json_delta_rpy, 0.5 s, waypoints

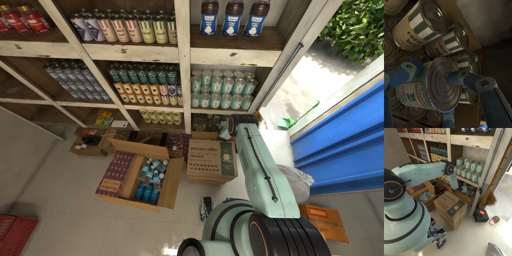R 682 -50 174, 84 -26 -47, -4 -90 44, 53, tips 0 -48 146, 8 5 146, -40 24 146. Base. Camera 40 213 1079, 52 2 -85, 4 -100 0

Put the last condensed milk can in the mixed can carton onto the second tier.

{"arm": {"position": {"x": -3.9, "y": 0.8, "z": 14.3}, "rotation": {"roll": -0.1, "pitch": 0.3, "yaw": 0.0}, "grip": 0.26, "thumb": {"thumb_x": 0.0, "thumb_y": 25.8, "thumb_z": -6.0}, "index": {"index_x": -25.3, "index_y": -14.9, "index_z": -20.6}, "middle": {"middle_x": 32.9, "middle_y": -20.2, "middle_z": -11.9}}, "base": {"forward": 0.2, "left": -0.1, "turn_left": 0.0}}
